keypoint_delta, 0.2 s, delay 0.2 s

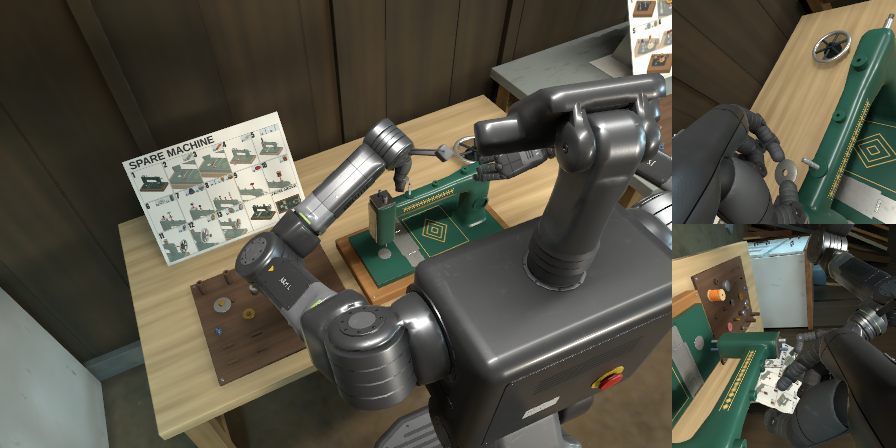R 260 755 793, -54 68 50, -78 -18 -60, 10, tips 15 29 124, 15 64 125, 6 43 75, -10 40 66, -22 39 59. L 85 768 798, 0 100 2, -23 2 -97, 10, tips 17 -29 107, 18 -64 107, 6 -45 65, -10 -42 57, -22 -41 52. Base. Camera 1036, -6 75 66, 100 8 0

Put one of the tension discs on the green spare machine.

R500500500503501503496499497t500500500i499501501m500500500r500500499l500500500 L518514512502500512498500491t499497498i501505497m500500500r500500500l501501501 B500500500
